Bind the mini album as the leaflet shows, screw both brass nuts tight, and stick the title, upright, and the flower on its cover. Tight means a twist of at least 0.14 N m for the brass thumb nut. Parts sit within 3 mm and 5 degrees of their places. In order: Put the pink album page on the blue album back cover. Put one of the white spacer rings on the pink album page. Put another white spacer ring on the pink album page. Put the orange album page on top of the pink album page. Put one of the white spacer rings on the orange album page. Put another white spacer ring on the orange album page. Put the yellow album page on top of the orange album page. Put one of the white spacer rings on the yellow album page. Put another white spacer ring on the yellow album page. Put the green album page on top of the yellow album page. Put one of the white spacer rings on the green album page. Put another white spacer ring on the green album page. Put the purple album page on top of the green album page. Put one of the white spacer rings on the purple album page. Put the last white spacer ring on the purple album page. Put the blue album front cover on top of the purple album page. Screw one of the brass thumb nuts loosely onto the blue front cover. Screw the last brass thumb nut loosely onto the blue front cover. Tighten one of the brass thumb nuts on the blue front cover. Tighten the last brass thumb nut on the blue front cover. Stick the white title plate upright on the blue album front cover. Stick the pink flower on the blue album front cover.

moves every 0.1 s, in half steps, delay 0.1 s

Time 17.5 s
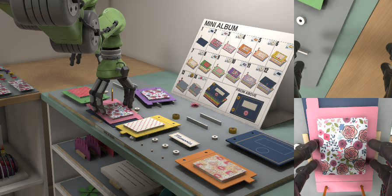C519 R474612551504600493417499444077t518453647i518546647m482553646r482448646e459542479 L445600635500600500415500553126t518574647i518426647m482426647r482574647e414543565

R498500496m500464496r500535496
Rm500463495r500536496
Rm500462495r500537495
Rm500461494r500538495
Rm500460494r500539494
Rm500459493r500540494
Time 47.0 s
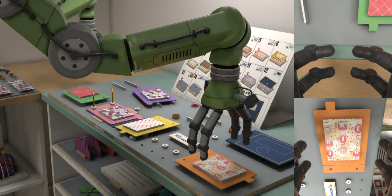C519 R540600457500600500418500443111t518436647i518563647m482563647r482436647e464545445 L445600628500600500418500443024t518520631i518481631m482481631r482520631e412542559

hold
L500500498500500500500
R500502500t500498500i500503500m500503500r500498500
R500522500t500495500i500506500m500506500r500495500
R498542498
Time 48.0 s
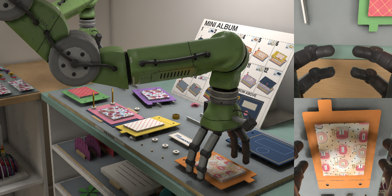C519 R540613457499600500418500443122t518431647i518569647m482569647r482431646e464548445 L446600628500600500418500443024t518520631i518481631m482481631r482520631e412542558

R498506500
hold
hold
Rt500503500i500498500m500498500r500503500
Rt500509500i500492500m500493500r500509500
Rt500512500i500488500m500489500r500512500
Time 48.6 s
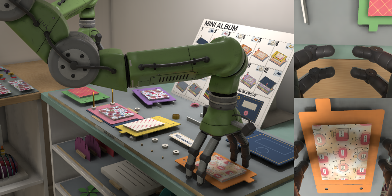C519 R540614457500600500418500443119t518433647i518568647m482568647r482433647e464549445 L446600628500600500418500443024t518520631i518481631m482481631r482520631e412542558

Rt500510500i500489500m500490500r500510500
Rt500502500i500500501m500501500r500501500
Rt500500501i500492502m500493502r500508502
Rt500506503i500483503m500484503r500516503
Rt500510502i500477502m500478502r500521502
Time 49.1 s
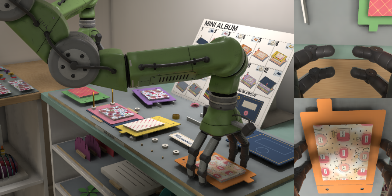C519 R540614457500600500418500443107t518439647i518562647m482562647r482440647e464549445 L446600628500600500418500443024t518520631i518481631m482481631r482520631e412542558

Rt500511502i500481502m500481502
Rr500522501
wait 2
R500498498
R500492498
R498484498
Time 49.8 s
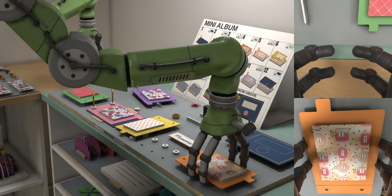C519 R540614457500600500418500443105t518439648i518560648m482560648r482440647e464549445 L446600628500600500418500443024t518520631i518481631m482481631r482520631e412542558

R498480498
R498482498
R498488500
hold
hold
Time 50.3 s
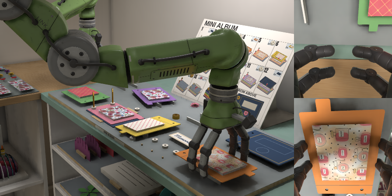C519 R540610457500600500418500443105t518439648i518560648m482560648r482440647e464548445 L446600628500600500418500443024t518520631i518481631m482481631r482520631e412542558

R500500498
R498496500
R488480514
R476464530500500498500
R466452546500500496500
R456450558500500496500
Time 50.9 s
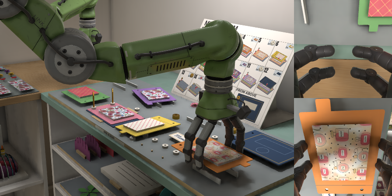C519 R537606461501600500418501443105t518439648i518560648m482560648r482440647e462547445 L446600628500600500418500443024t518520631i518481631m482481631r482520631e412542558

R446462572
R437480584
R435492592
R433498594
R431500594
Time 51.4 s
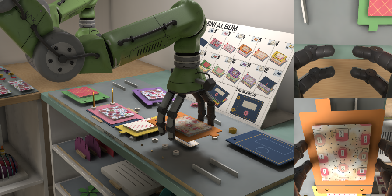C519 R522599483503600499418502443105t518439648i518560648m482560648r482440647e455546444 L445600628500600500418500443024t518520631i518481631m482481631r482520631e412542558

R431500594
R431500596
R431500596
R431500594
R431500594
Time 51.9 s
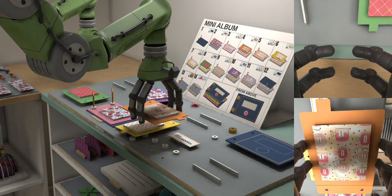C519 R504599508503600499418502443105t518439648i518560648m482560648r482440647e456548447 L445600628500600500418500443024t518520631i518481631m482481631r482520631e412542558

R431500594
R433500596e512496554
R433500594e510492560
R435502590
R446506574
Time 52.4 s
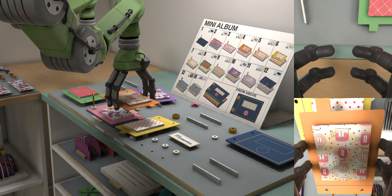C519 R487599533503600499418502443105t518439648i518560648m482560648r482440647e459547460 L445600628500600500418500443024t518520631i518481631m482481631r482520631e412542558

R460508554
R480506528502502500500
hold
R500498498
hold
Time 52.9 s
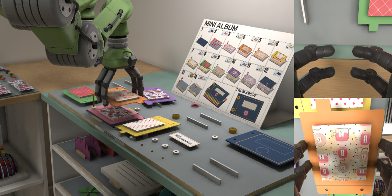C519 R480601543503600499417502444105t518439648i518560648m482560648r482440647e459547469 L445600628500600500418500443024t518520631i518481631m482481631r482520631e412542558

R498498500
R492500512
R484500524502500500500
R478500528
R478500526
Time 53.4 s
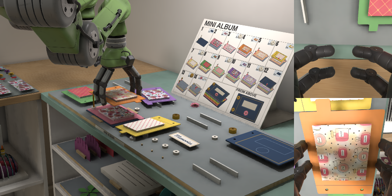C519 R478601546503600500417503444105t518439648i518560648m482560648r482440647e459547471 L445600628500600500418500443024t518520631i518481631m482481631r482520631e412542558

R488500514
R496498502
hold
hold
R500504498
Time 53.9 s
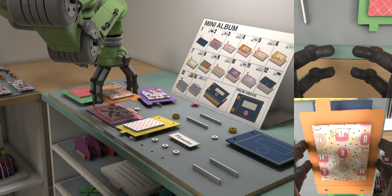C519 R476601549503600500417503444105t518439648i518560648m482560648r482440647e459546473 L445600628500600500418500443024t518520631i518481631m482481631r482520631e412542558

R500508498
R500512498
R500510498
R500506498
hold
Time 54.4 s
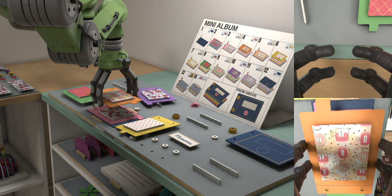C519 R476603550503600500417503444105t518439648i518560648m482560648r482440647e459547473 L445600628500600500418500443024t518520631i518481631m482481631r482520631e412542558

hold
R498498496
R498500496t500510501r500523502
R500514498
R500530498
R500540496
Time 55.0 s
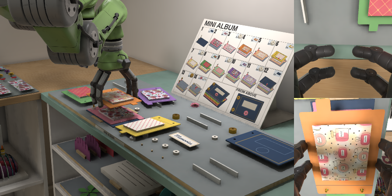C519 R476605549503600500417503444105t518439648i518560647m482560648r482440647e459547473 L445600628500600500418500443024t518520631i518481631m482481631r482520631e412542558

R500540498
R500532498
R500522496
R498512496
hold
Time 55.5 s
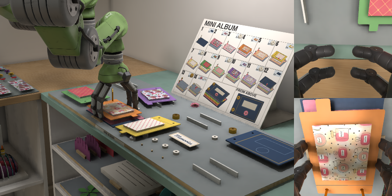C519 R476614549503600500417502444105t518439648i518560647m482560648r482440647e459550473 L445600628500600500418500443024t518520631i518481631m482481631r482520631e412542558

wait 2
Rt500505500i500491501m500491501r500511501
Rt500499500i500500501m500499500r500500501
Ri500501500m500501500r500499500
Rt500499500i500502500m500502500r500499500
Rt500499500i500502500m500502500r500499500
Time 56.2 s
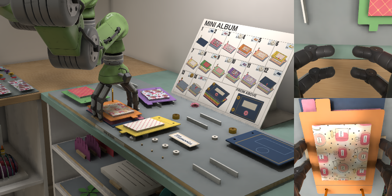C519 R476614550502600500417502444108t518437647i518561648m482561647r482438647e459550473 L445600628500600500418500443024t518520631i518481631m482481631r482520631e412542558

Rt500498500i500503500m500503500r500498500
Rt500494500i500506500m500508500r500494500
Rm500510500
Ri500504499m500510499
Rt500499499m500505499
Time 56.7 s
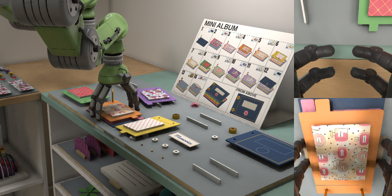C519 R476615549502600500417502444120t518431647i518568647m482570647r482432647e459550473 L445600628500600500418500443024t518520631i518481631m482481631r482520631e412542558

Ri500502499
Rm500497500
R500486498m500496500
R500466498
R502442498
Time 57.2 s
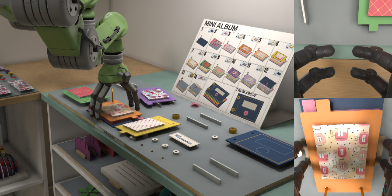C519 R476613549503600501417503444122t518431646i518569646m482570647r482431647e459550473 L445600628500600500418500443024t518520631i518481631m482481631r482520631e412542558

R502426496
R518426488
R544442470498502500500
R570464456498504502500
R586484449498506502500
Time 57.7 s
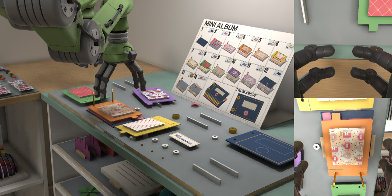C519 R482596546503600501417503445122t518431646i518569646m482569646r482431647e460546472 L445600628500600500418500443024t518520631i518481631m482481631r482520631e412542558

R592496445500506502500
R592500445500506500500
R592500445
R592500445498504500500
R592498445498506500500
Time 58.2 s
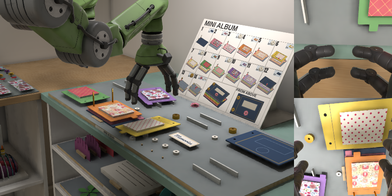C519 R506596532501600501414501448122t518431646i518569646m482569646r482431647e466545466 L445600628500600500418500443024t518520631i518481631m482481631r482520631e412542558

R592498445500506500500
R592502445500506500500
R592506445500506500500
R588518447
R582538451498504498500
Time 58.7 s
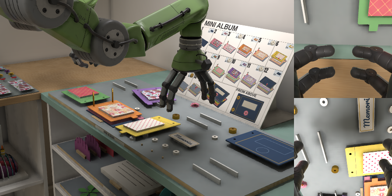C519 R531597518500600501412500453122t518431646i518569646m482569646r482431647e474544464 L445600628500600500418500443024t518520631i518481631m482481631r482520631e412542558

R566548458
R546546470
R526534482
R508516492
hold
